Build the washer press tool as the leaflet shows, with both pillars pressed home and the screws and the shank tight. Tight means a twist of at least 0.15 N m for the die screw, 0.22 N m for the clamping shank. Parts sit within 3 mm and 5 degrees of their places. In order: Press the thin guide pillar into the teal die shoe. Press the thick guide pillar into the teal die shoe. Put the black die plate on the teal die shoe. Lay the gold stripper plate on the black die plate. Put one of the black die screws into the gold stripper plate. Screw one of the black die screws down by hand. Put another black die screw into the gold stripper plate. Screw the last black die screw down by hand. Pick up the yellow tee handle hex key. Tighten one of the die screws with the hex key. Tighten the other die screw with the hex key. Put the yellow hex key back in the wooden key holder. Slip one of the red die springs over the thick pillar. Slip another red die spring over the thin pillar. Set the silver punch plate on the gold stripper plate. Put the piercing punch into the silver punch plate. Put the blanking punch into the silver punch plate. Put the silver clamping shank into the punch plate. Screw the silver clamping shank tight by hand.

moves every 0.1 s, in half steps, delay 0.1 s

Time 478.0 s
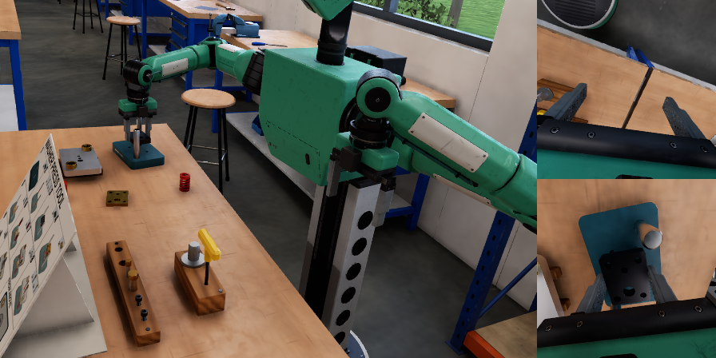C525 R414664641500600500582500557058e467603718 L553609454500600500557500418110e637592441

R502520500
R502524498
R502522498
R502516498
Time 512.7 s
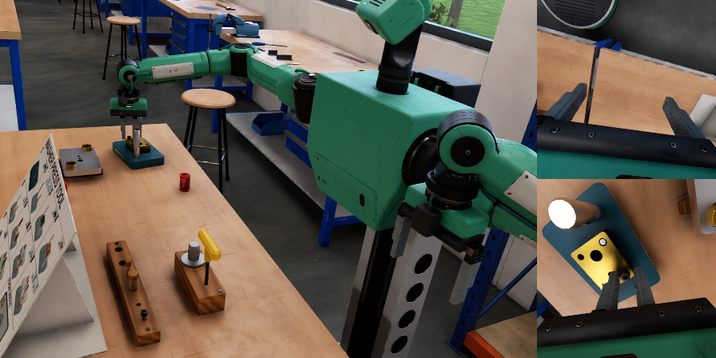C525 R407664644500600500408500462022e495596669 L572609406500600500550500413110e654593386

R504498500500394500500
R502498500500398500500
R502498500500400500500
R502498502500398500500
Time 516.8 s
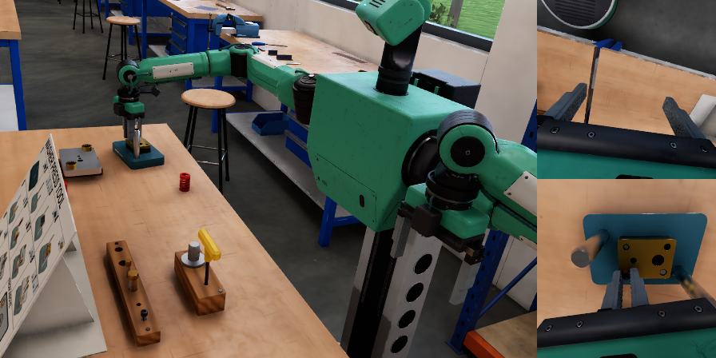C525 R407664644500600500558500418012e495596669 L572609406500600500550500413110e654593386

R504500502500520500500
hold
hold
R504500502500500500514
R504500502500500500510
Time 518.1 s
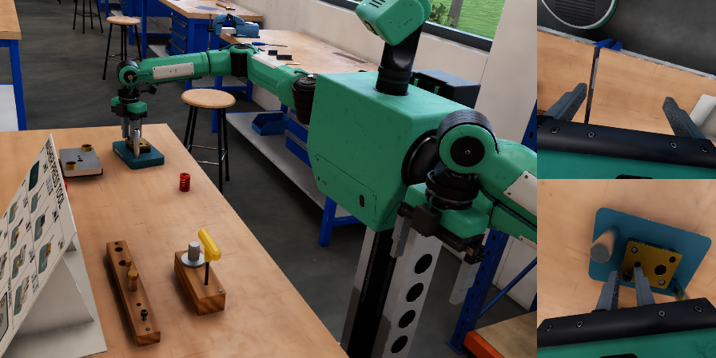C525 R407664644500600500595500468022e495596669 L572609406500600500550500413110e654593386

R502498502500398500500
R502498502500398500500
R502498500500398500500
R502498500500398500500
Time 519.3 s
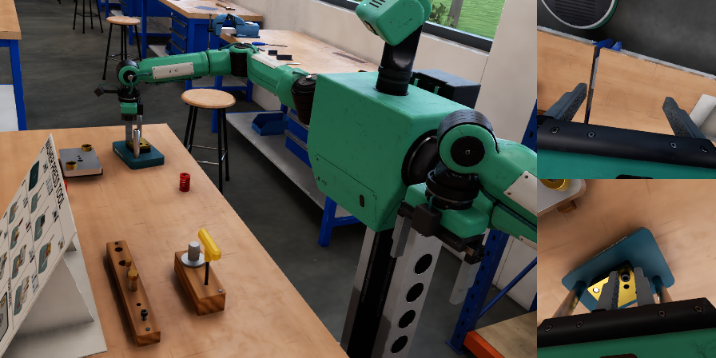C525 R407664644500600500457500590022e495595669 L572609406500600500550500413110e654593386

R502496500500398500500
R502498500500398500500
R502498500500398500500
R502496500500398500500
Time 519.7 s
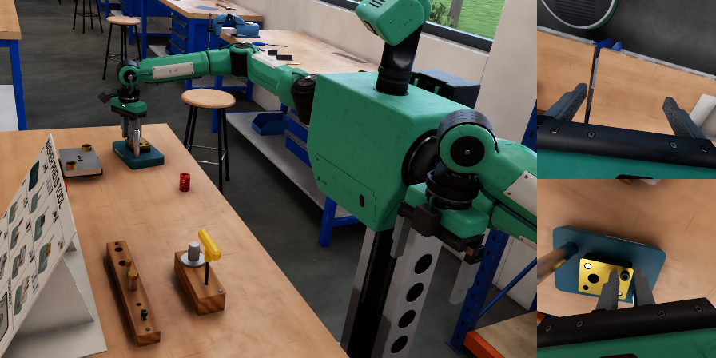C525 R407664644500600500403500525022e495595669 L572609406500600500550500413110e654593386

R502496500500398500500
R502498500500398500500
R502498500500398500500
R502498498500398500500
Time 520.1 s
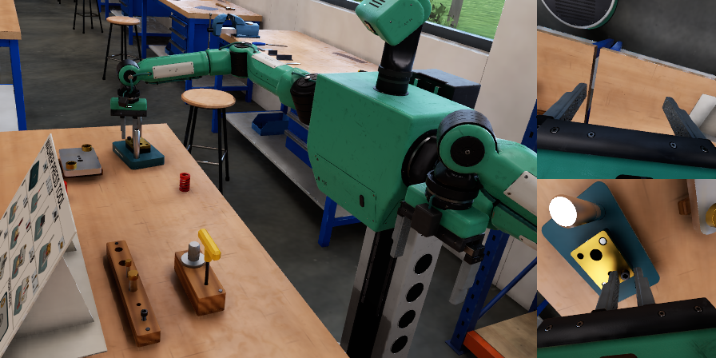C525 R407664644500600500409500458022e495595669 L572609406500600500550500413110e654593386

R502500500500398500500
R502498500500398500500e498510500 Le500500500
R502496500500398500500
R502496498500388500500
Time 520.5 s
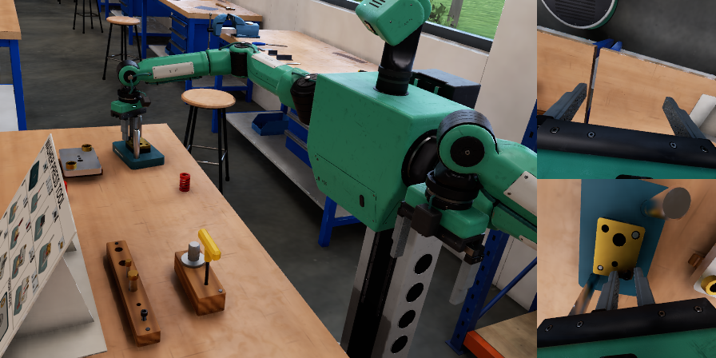C525 R406664644500600500461500408022e495596669 L572609406500600500550500413110e654593386

R504498500500418500500
R504498500500462500500
hold
hold
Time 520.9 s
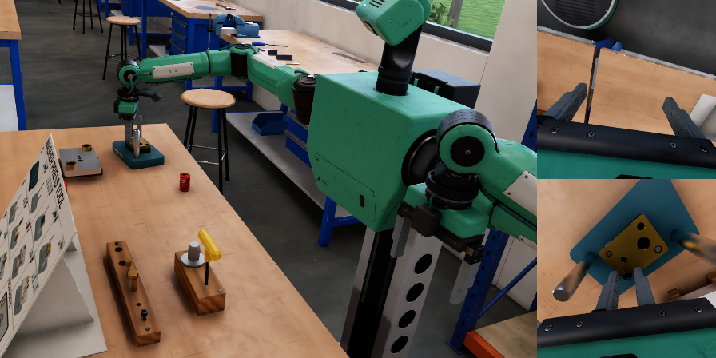C525 R407664644500600500510500401022e495596670 L572609406500600500550500413110e654593386

R502498500500502500478
hold
hold
hold
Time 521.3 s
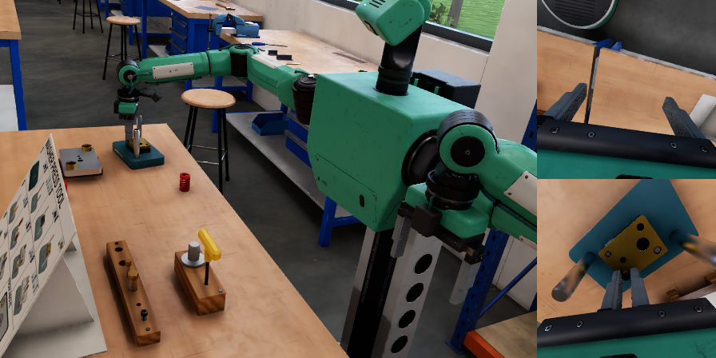C525 R407664644500600499509499400012e495596669 L572609406500600500550500413110e654593386

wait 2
R502498502502542500500
R502498502502586500500
R502498502500602500500
R502498502500602500500
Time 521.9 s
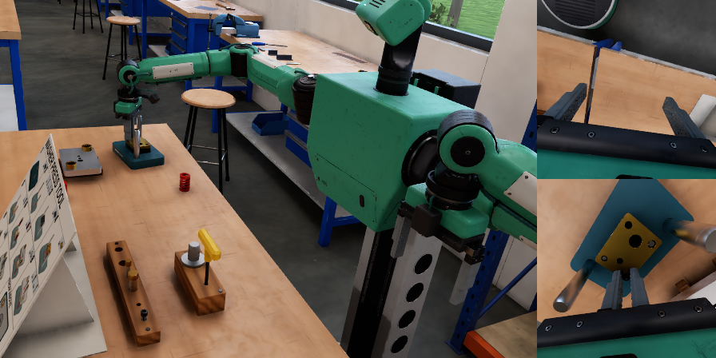C525 R407664644500600500459500409012e495596669 L572609406500600500550500413110e654593386

R502498502502602500500
R502498502502602500500
R500498502500602500500
R500498502500602502500
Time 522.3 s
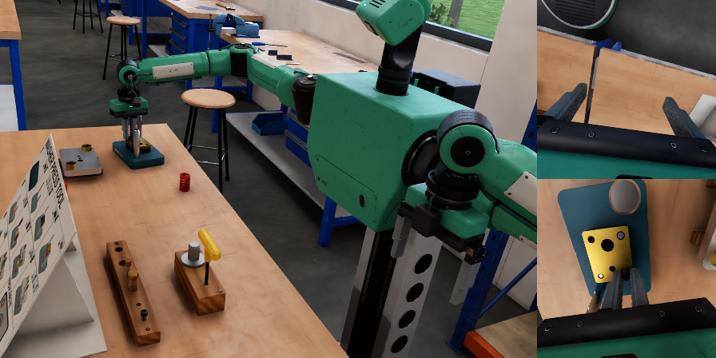C525 R407664644501600500407501464012e495596669 L572609406500600500550500413110e654593386

R500498502502602502500
R500498502502602500500
R498498502500602500500
R498498502500602502500
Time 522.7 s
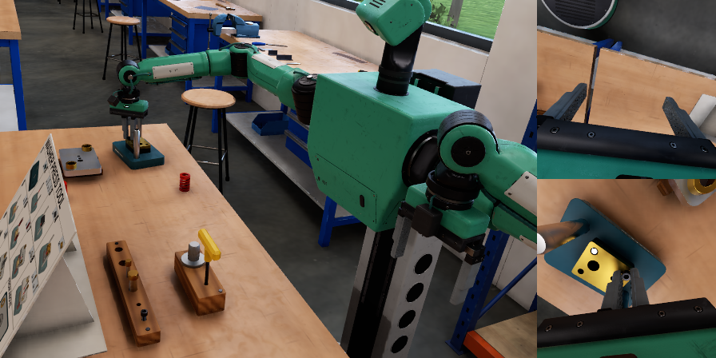C525 R407664644501600500405501531012e495595669 L572609406500600500550500413110e654593386

R498498502502602502500
R498498502502602502500
R498498502502602502500
R498498502502600502500
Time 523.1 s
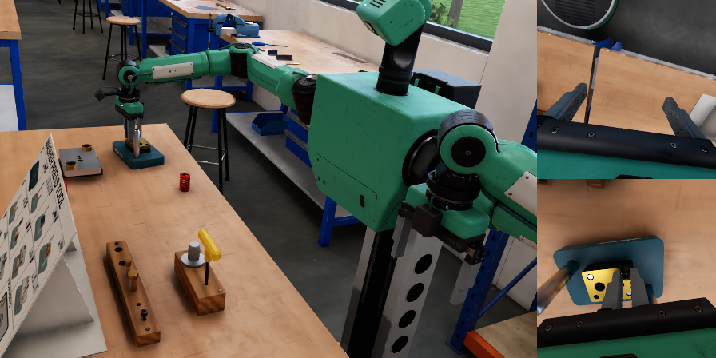C525 R407664644501600500455501589012e495595669 L573609406500600500550500413110e654593386

R498498502502600502500
R498498504500602502500
R498498504500602502500
R498498504502602502500
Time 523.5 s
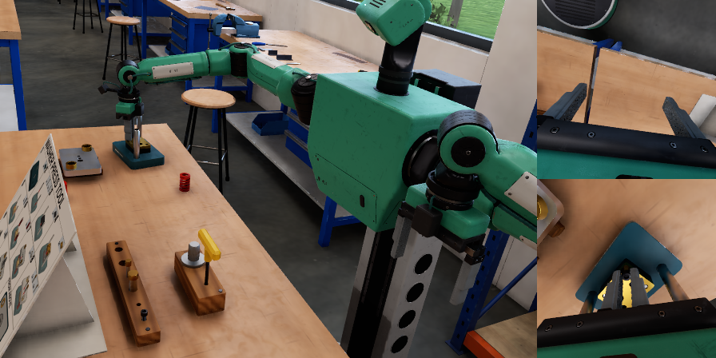C525 R407664644501600499530500595012e495595669 L573609406500600500550500413110e654593386

R498498504502602502500
R498498504502602500500
R498498504502602500500
R498498504502602502500
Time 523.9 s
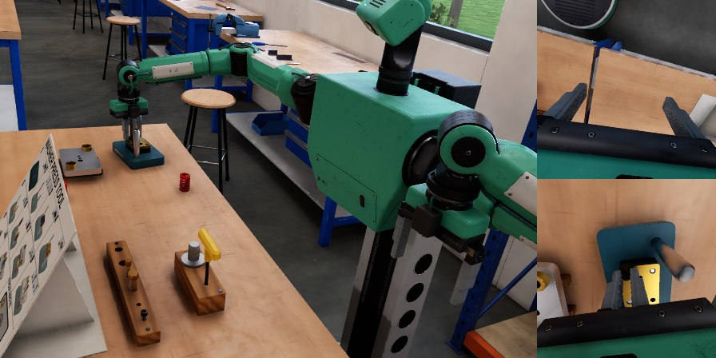C525 R407664644501600499592499538012e495595669 L573609406500600500550500413110e654593386

R500498502502602502500
R500498502502602502500e500508500 Le498498500
R500500502500602500500
R502500502500612500500
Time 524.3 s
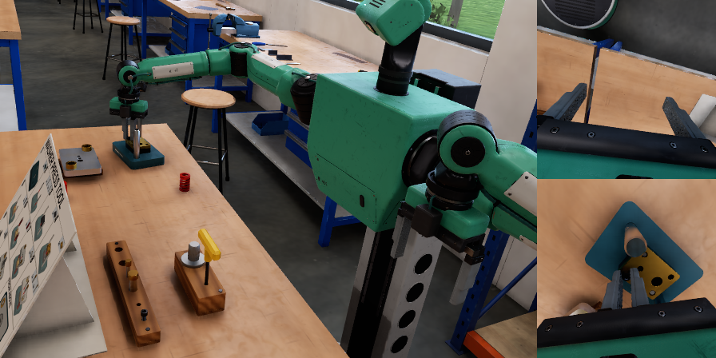C525 R407664644500600500593499464012e495596669 L572609406500600500550500413110e654593386

R502500502500606500500
R502498502502596500500
R502498502502558500500
R502498502500520500500
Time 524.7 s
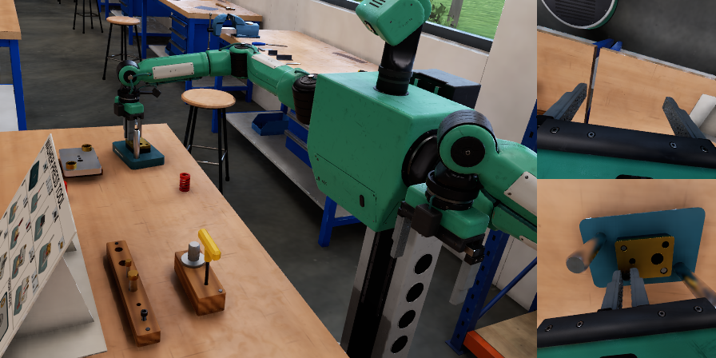C525 R407664644500600500553500415012e495596669 L572609406500600500550500413110e654593386

hold
hold
R502498502500500500514
R502498502500500500510
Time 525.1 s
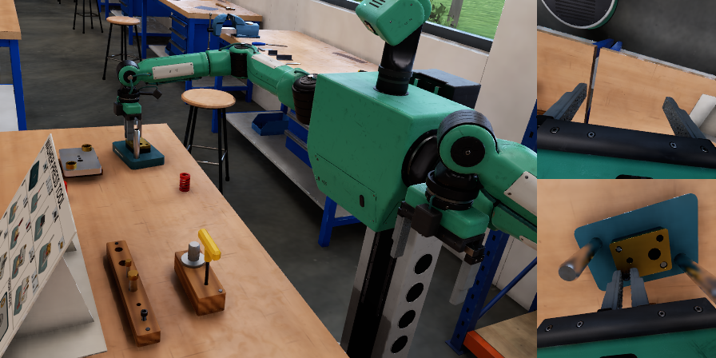C525 R407664644500600500550500413013e495596669 L572609406500600500550500413110e654593386

hold
R502498500
R502498500500476502500
R502498500500434502500
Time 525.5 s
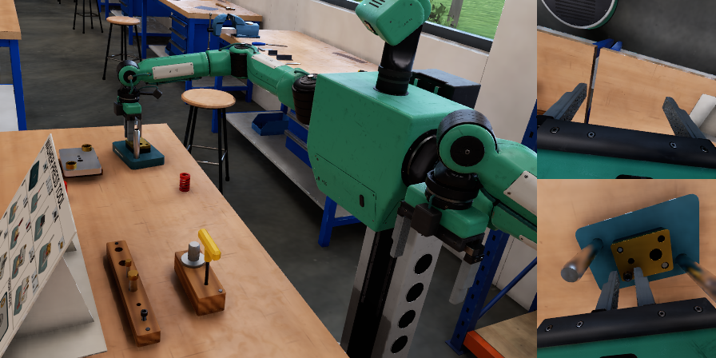C525 R407665644500600500552500415022e496596670 L572609406500600500550500413110e654593386

R502496500500406500500
R502498500500400500500
R502498498500398500500
R502498498500398500500
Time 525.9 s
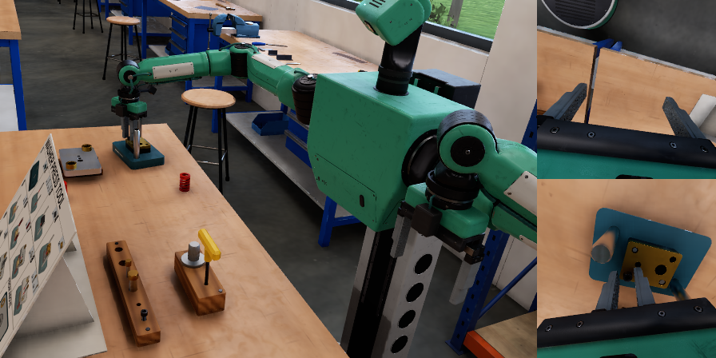C525 R407665644500600500597500477022e495595669 L572609406500600500550500413110e654593386

R502498498500398500500
R504498498500398500500
R504498500500398502500
R502496500500398502500
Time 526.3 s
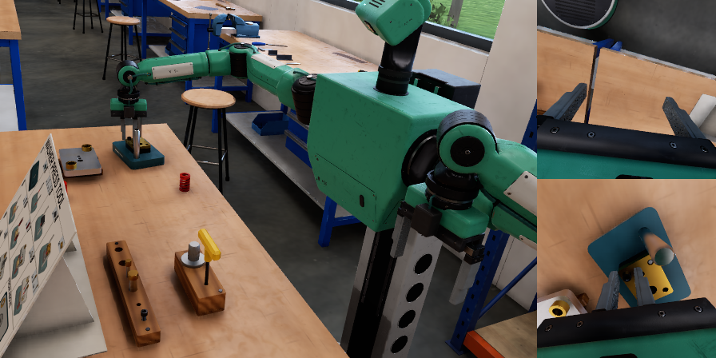C525 R407665644500600500585500552022e495595669 L572609406500600500550500413110e654593386

R500496500500398500500
R502498502500398500500
R502498502500398500500
R502498500500398500500
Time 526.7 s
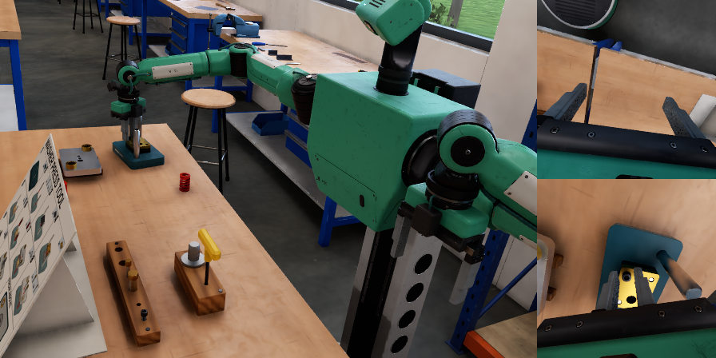C525 R407665644501600500533500594022e495595669 L572609406500600500550500413110e654593386

R502498500500400502500
R502498500500398502500
R504498500500398500500
R504498500500398500500
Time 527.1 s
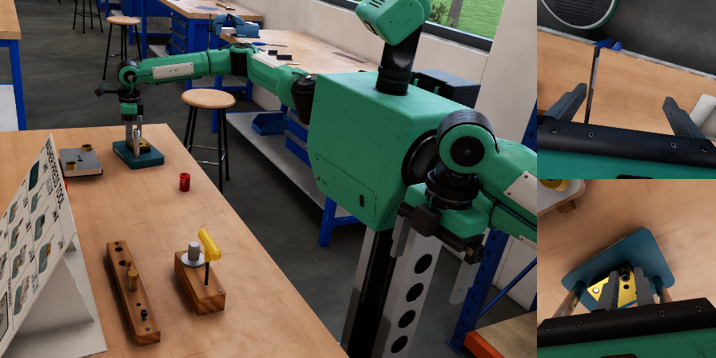C525 R407665644500600500449500586022e495595669 L572609406500600500550500413110e654593386

R502498500500398500500
R502498500500398500500
R502498500500400500500
R502498500500398500500
